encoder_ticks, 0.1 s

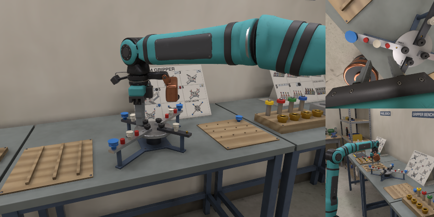R joints -26 7 87 0 86 142, 662 298 151, 0 0 -100, 90 -44 0, 46. Camera -25 487 412, 89 -35 -30, -37 -93 -2
1748,2129,3035,2050,3027,3669,46

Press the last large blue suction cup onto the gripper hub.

1826,2114,3052,2050,3026,3659,46
